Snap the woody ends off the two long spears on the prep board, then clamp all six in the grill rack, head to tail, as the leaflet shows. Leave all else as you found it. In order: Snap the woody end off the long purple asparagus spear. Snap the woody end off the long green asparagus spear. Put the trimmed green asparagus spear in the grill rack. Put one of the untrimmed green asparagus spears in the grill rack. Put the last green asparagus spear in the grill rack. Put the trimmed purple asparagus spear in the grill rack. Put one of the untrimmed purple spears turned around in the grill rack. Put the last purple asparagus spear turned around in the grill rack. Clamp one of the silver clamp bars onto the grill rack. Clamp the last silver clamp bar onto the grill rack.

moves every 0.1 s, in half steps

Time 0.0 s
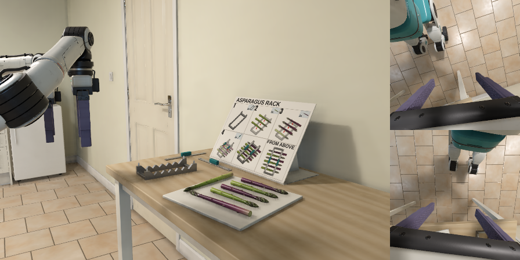C511 R423549469500600500463500593128e416516402 L367562541500600500463500593128e296503561

hold
R500496500 L500496500
R500484500e500484500 L500484500e500484500
R500468500e500466500 L500468500e500466500
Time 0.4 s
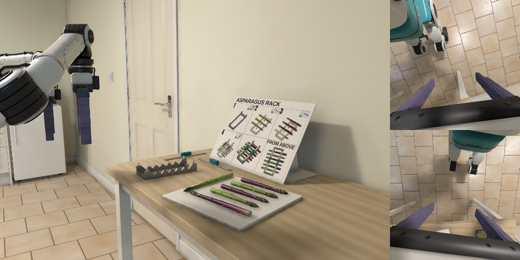C511 R423547469500600500463500593128e416514402 L368559541500600500463500593128e296501561

R500454500e499456502 L500456500e500458500
R500450500e498456503 L500450500e501456498
R500454500e499456502 L500452500e501456498
R500458500e500458500 L500456500e500458500
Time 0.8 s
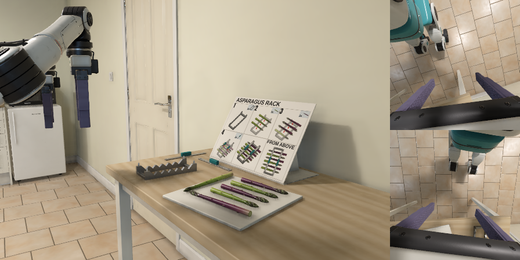C511 R423536468500600500463500593128e415504402 L367549541500600500463500593128e296491560

R500458500e500458500 L500460500e500460500
R500460500e500460500 L500462500e500460500
R500462500e500460500 L500462500e500460500
R500464500e501462498 L500462500e500460500
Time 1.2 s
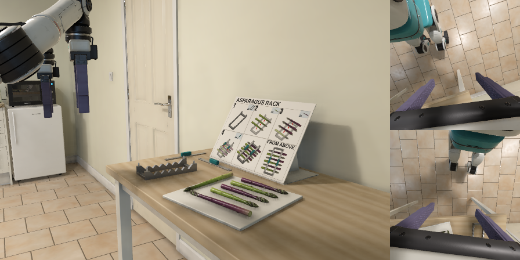C511 R423527468500600500463500593128e415495402 L368540541500600500463500593128e296482560

R500472500e505466496 L500472500e501464503
L500488500
hold
hold
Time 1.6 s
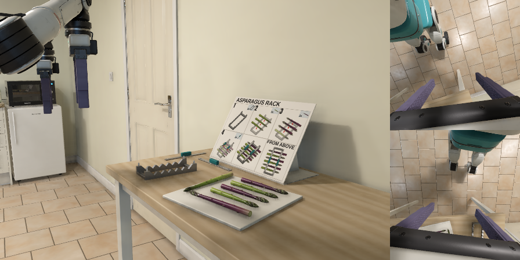C511 R423525469500600500463500593128e416491402 L368537541500600500463500593128e296478561

R500496500
hold
hold
hold
L498498503
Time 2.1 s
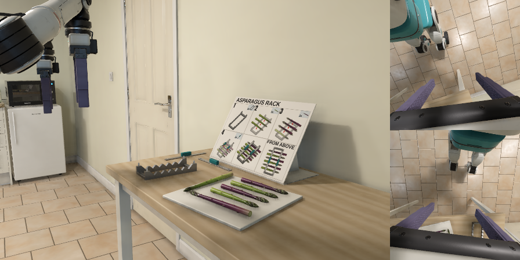C511 R423524469500600500463500593128e416491402 L367537541500600500463500593128e296478561

L495498511499498497500
L493498517498496496500e481506504
L490498522498496496500
L486496524496496495500e471512504
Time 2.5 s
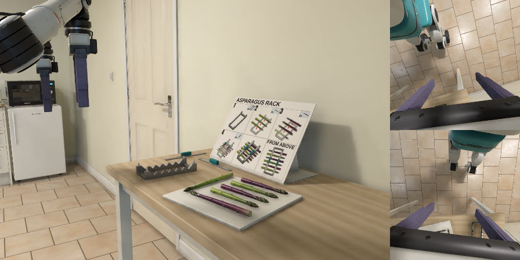C511 R423524468500600500463500593128e416491402 L365537545503600498461503592128e292480562

L483498527496496495500
L482500529496496492500e464520507
L480502532494496491500e459524506
L480504532493496493500e460532509
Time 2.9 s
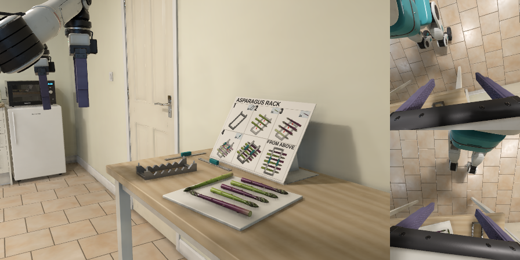C511 R423524468500600500463500593128e416491402 L361537552510599494458510590128e283485564

L478508531493496493500e463538511
L480512530491498492500e460542512
L480516525490502490500e465546512
L484522523488504489500e468552514
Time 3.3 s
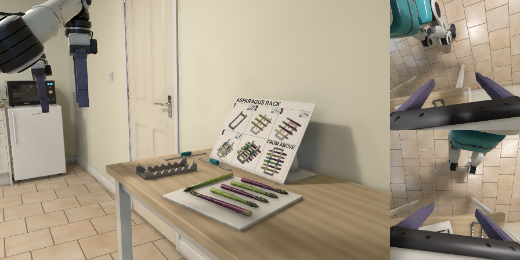C511 R423524468500600500463500593128e416491402 L357540558517597485459521589128e275495566

L489526516488506489500
L493530510487508491500e483560517
L501532503487512491500
L506532495488516489500e500560517
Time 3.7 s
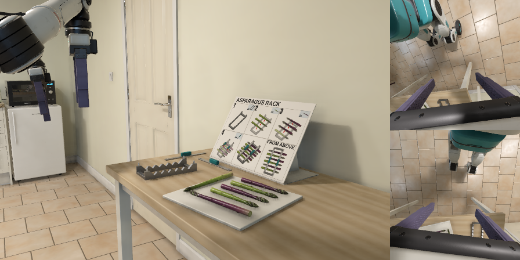C511 R423524469500600500463500593128e416491402 L356547559524593473469533589128e271509570

L512534489490520490500e510562521
L520534482491522492500e521560522
L525532474492526490500e531556522
L529528469494530491500
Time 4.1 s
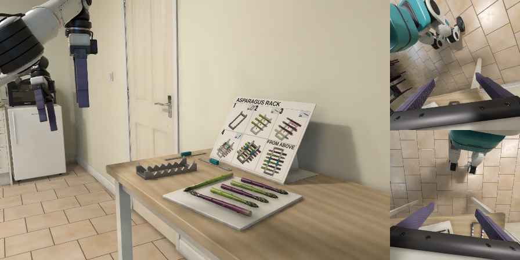C511 R423524468500600500463500593128e416491402 L361554555525589462489541590128e275522575

L532522464497532491500e548542521
L534522461500534493500e554534520
L537518457503534492500e559522516
Re499504502 L537514457505534493500e560510515
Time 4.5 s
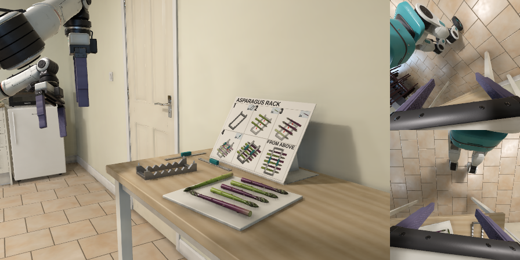C511 R423524468500600500463500593128e416489401 L369558546520588457515541590128e287530579

L531512458509536494500e563502511
Re493506503 L535500456513542495500e574488512
L533500459515538496500e568476508
L525500467517536497500e563474504
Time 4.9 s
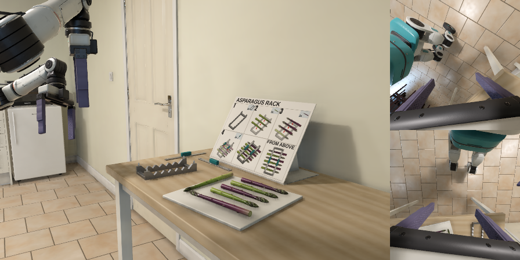C511 R423524469500600500463500593128e416490402 L376560537510592461541532586128e301529582

Re499502502 L521500473519532496500e554468499
L518504478521528498500e547466496
L516498484520526499500e543466493
L512496489520524499500e537460492
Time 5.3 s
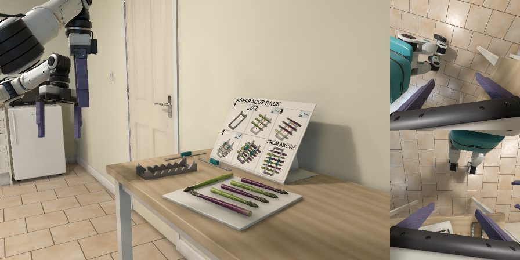C511 R423524468500600500463500593128e415491402 L380560533504597475560518578128e312522581

L509498494520520499500e530460492
L508498498519518501500e527462489
L508496503519516501500e524464490
L505494503517514500500e520468489
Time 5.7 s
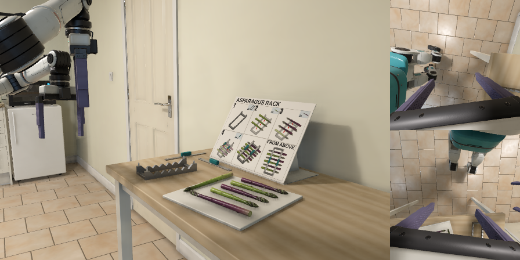C511 R423524469500600500463500593128e416491402 L381559533501599489570507571128e319513579

L502496504514512500500e514470490
L504496505512508501500
L504496505512506501500e508478491
L502498504509504501500
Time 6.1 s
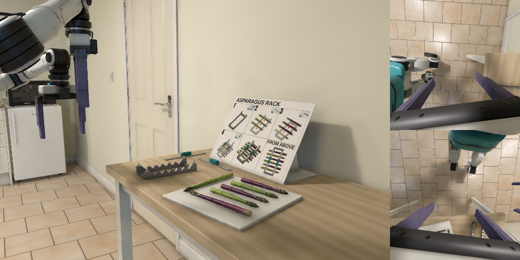C511 R423525469500600500463500593128e416491402 L382558534500600498574501567128e321507577

L501496503504504501500
hold
hold
hold
B501500499
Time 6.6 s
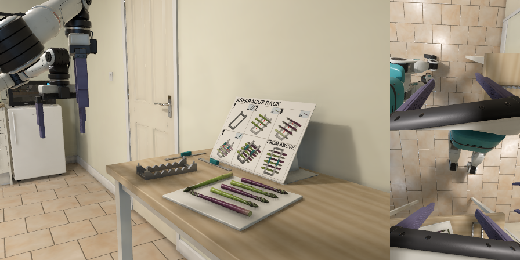C511 R423524468500600500463500593128e416491402 L382558534500600500575500566128e322506576

B508500495
B520500488
B534499480
B545499473
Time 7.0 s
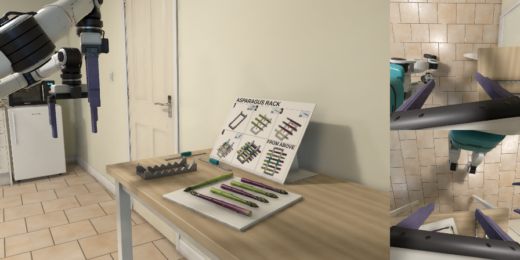C511 R434524467500600500467500594128e422491401 L396558535500600499578500563128e334507579

L506502499 B553499468
B558498465
R501500498 B559498465
B555498467
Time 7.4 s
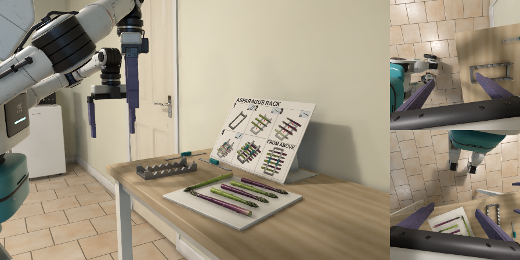C511 R461524462500600500478500597128e441491398 L431558534500600499584501554128e373506584

B547499471
B537499477
L496498500 B525499485
R497498501 B511500493
